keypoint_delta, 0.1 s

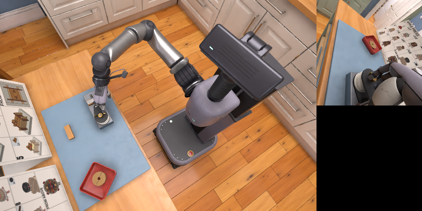R -186 730 301, -1 100 0, -19 0 -98, 41, tips 13 2 104, 11 75 105, 5 37 63, -8 34 56. Base. Camera 1640, 5 92 38, 100 -6 0

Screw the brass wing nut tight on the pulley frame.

R496501472500501496502501504t500500500i501499500m500500500r500500500 B500500500
